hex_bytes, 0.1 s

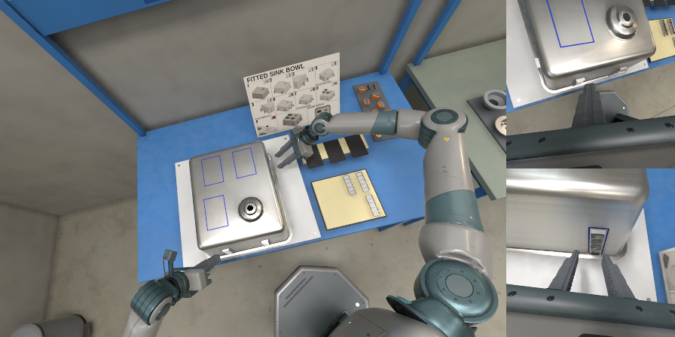R -10 948 440, -63 76 -17, -17 8 98, 46. L -232 811 33, 31 87 38, 93 -35 4, 0. Base. Camera 1018, -12 91 39, 99 13 0

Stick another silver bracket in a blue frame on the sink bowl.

76878777C84675E90AA4C800800800800800800FFF800800800
